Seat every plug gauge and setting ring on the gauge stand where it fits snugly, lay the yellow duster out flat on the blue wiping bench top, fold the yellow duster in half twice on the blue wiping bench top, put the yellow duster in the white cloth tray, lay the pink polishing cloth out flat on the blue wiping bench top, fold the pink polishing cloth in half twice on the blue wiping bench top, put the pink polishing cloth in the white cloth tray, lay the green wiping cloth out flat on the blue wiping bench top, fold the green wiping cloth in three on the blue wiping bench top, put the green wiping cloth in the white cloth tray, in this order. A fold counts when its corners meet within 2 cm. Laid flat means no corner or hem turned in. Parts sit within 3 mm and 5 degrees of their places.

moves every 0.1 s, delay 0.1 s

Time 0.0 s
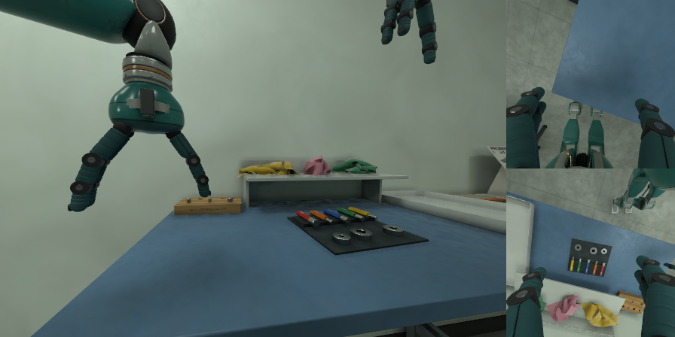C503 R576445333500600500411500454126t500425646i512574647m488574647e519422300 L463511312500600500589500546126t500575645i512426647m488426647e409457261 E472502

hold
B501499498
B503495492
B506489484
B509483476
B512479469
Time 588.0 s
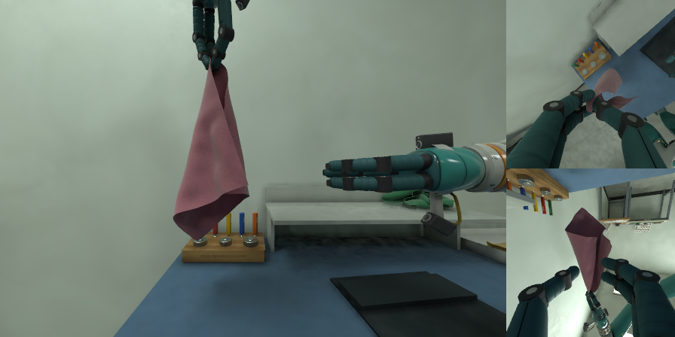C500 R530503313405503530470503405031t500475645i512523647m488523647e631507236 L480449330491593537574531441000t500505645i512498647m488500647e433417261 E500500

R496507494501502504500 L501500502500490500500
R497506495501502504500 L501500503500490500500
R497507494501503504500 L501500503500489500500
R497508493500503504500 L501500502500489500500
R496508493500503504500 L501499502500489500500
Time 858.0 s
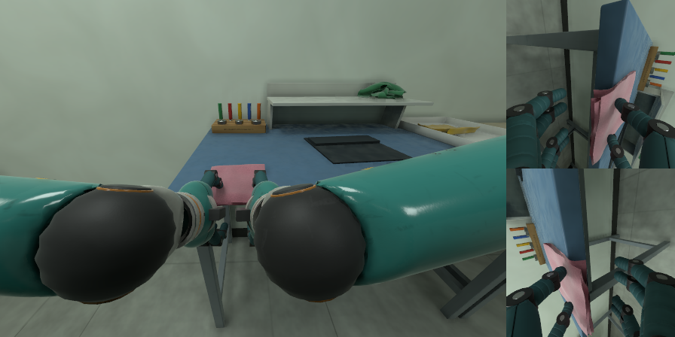C529 R501558320487558581501581442069t500456645i512543647m488543647e581506278 L481558319509558581498419558069t500544645i512457647m488457647e402512267 E500528

L499501498499499500500
hold
hold
hold
Lt500496501
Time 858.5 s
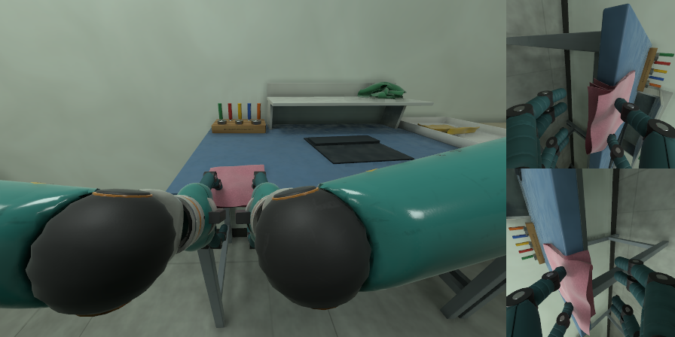C529 R501558319487558580501581442069t500456645i512543647m488543647e581506278 L481558318508558581498419558069t500543645i512457647m488457647e403512266 E500528

hold
Rt500504501
Lt500496500
hold
Rt500505500
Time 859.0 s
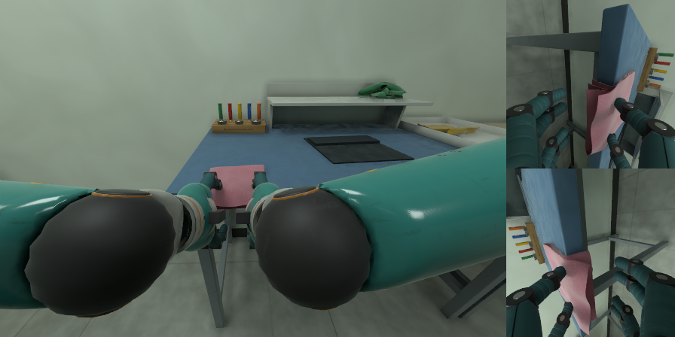C529 R501558319487558580501581442070t500456646i512543647m488543647e581506278 L481557318508558581498419558069t500543646i512457647m488457647e403512266 E500528

hold
Lt500497499
hold
R500500501500500499500 L500501501
R500497503501500499500t500504499 L500498502501500500500
R500495505502500500500t500504499 L499495504503500500500t500497500
R500493508504500500500 L499493507504500500500
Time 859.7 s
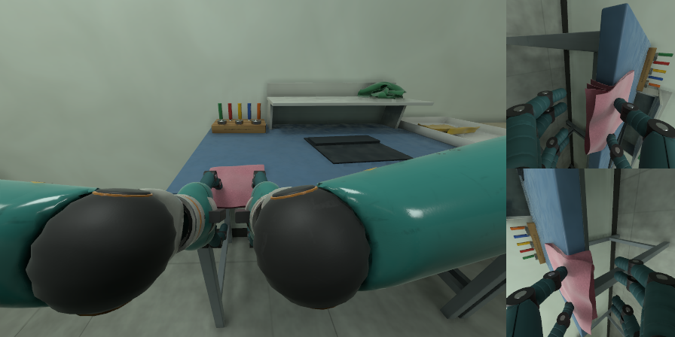C529 R501557320487557581502582443066t500459645i512543647m488543647e581506278 L481557319508556582498418557067t500541645i512457647m488457647e403512267 E500528

R500493510505500500500t500498500 L500493509505500500500t500502500
R500496510505499500500t500496500 L500496510505500501500t500503500
R500498511505499500500 L500497511505500501500
R500498512504500500500 L499497512504500500500
R500497511503500501500 L499497511503500500500
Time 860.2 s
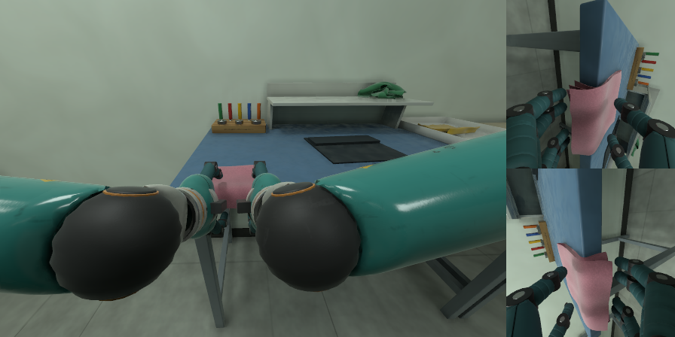C529 R501554326487549586502587451069t500457645i512543647m488543647e581505279 L481554325507549587498413549069t500543645i512457647m488457647e403511267 E500528

R500497509503500501500 L499497509503500500500
R500498506 L500498506
L500499503
L500500501
R500501500
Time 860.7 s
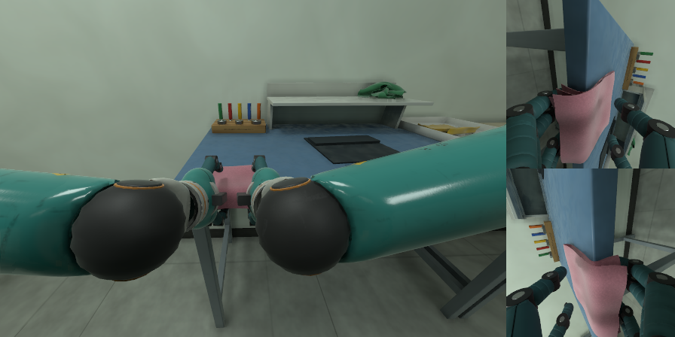C529 R501553328486547587501588453069t500456645i512543647m488543647e581505279 L480552328507547588498412547069t500543645i512457647m488457647e403511268 E500528

hold
hold
hold
L500501499
R500501500
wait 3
R500498498501500500500 L500499499501500500500
R500496496502500500500 L501496497502500500500
R500495495502500500500 L501495496
